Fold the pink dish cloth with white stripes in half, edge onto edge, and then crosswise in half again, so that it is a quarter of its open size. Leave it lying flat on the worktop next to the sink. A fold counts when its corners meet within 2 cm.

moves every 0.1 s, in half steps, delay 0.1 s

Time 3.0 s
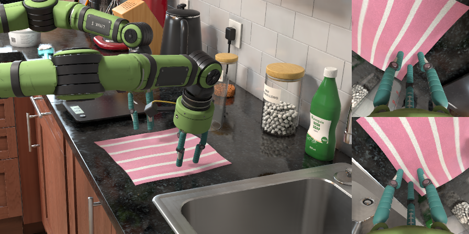C522 R510639535489597521453476585036e461576482 L485639580512597478401512500037e413576617

R500530502e501508504 L501532504
R500526502e500508502 L500524502
R500518502e500512500 L500518500
R498512502e500504502 L500512500
R498510500e500502500
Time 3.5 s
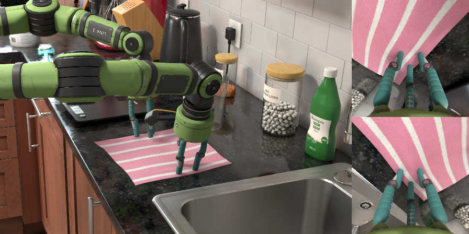C522 R510644535488597522453475585036e461578483 L485644580511597479401512501036e414579616

R500510500e500502500
Re502508500
hold
hold
hold
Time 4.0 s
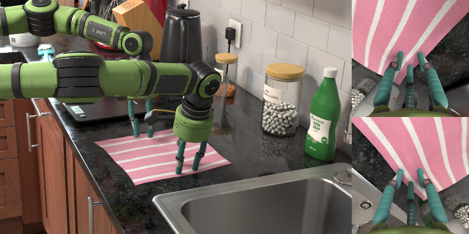C522 R510644535488597522453475585036e461578483 L485644580511597479401512501036e414579616

R500510500498500500485 L500510500500500500490
R502510498 L498510502500500500490
R503512495 L499510504498500500490
L501510506498500500494
hold
hold
